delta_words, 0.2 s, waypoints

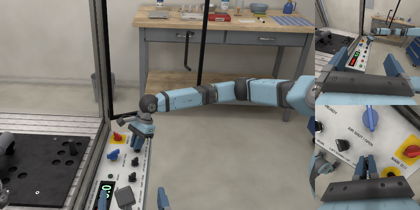R -67 704 903, -27 93 -25, -67 0 74, 9. L -36 417 371, -13 7 99, 99 5 13, 94. Camera 1473, 1 50 87, 100 -2 0

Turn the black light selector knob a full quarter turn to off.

R right 0 tipaway 0 open 25 L right 0
